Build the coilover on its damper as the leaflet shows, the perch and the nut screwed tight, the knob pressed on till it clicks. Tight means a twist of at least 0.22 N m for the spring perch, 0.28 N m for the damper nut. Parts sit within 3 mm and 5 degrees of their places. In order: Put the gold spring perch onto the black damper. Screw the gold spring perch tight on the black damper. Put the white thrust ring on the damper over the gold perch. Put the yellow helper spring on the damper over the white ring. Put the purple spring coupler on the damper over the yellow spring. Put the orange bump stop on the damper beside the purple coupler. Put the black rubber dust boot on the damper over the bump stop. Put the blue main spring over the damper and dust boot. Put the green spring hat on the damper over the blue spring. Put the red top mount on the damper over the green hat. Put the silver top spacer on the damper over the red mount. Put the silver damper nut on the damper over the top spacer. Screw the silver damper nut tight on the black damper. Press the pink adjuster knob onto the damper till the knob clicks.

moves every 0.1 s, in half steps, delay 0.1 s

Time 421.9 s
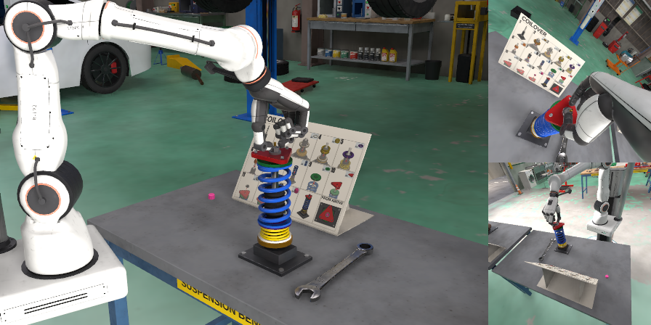C516 R515586570500600500575500566009t525546654i525590657m509561605r486557594l469555585e392508540

hold
hold
Rt500502500i500499500
Rt500506500i500495500
hold
Ri501495500
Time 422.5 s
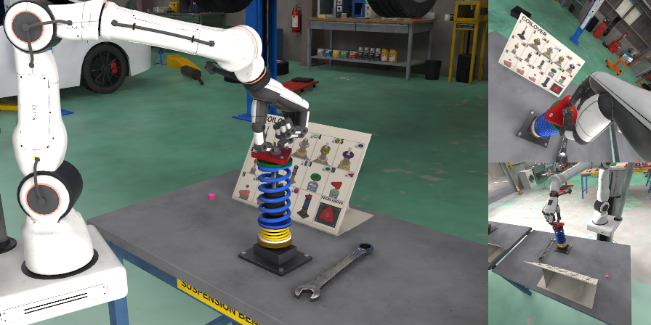C516 R515586570500600500575500566007t525547655i525588657m509561605r486557594l469555585e392508540

Rt500497500i501494500
hold
Rt500500499i500498499
Rt501511496i502491495m500501498r500500497l501501498
Rt502520491i503483489m500500495r500500496l501501496
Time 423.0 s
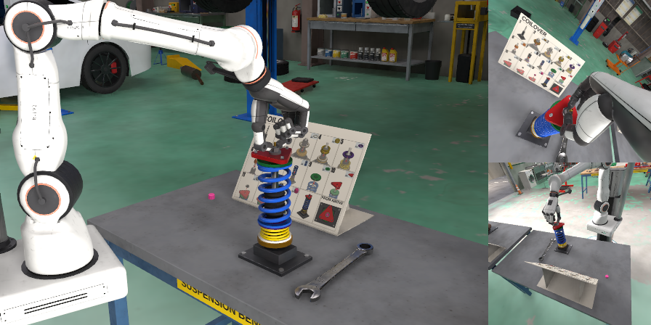C516 R516586570500600500575500566005t525546654i526583657m509561605r486557594l469555585e392508540

Rt503523489i504479487r500500496
Ri504478487m500500495r500500496l501501496
Rt503524488i505477486m500500496r500500496l501501496
Rm500500496r500500496
Rm500500496r500501496l500501497
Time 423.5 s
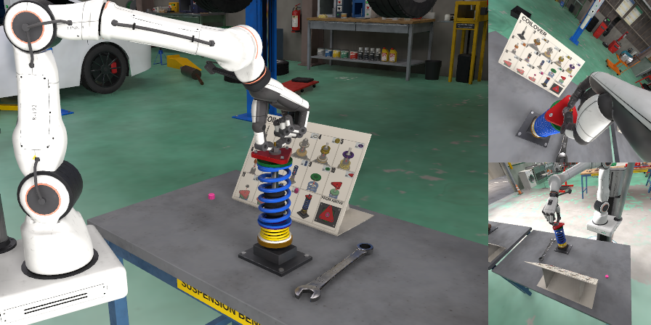C516 R515586570500600500575500566003t525548654i526582657m509562597r486557587l470557578e392508540

Rm500500496r499501496l500501497
Rm500500496r499501496l500501497
R498500499500508500500m500501496l500501497
R499500497500522500500r500502498
R499500497500528500500m500502498
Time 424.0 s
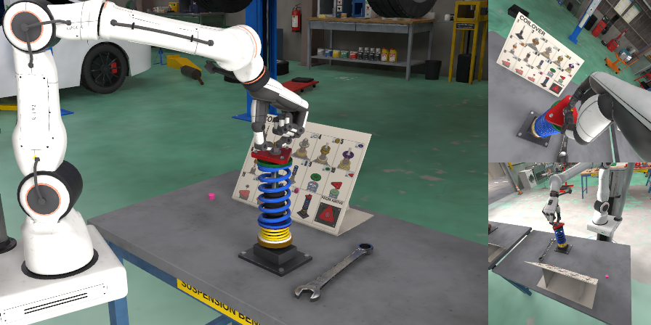C516 R515586570499600500578500563003t524548654i525583657m509562591r486558581l469559573e391508540

R499500497500530500500
R499500497500530500500r499502499
R497500496499530497500
R497500496499530497500
R497500496498530499500
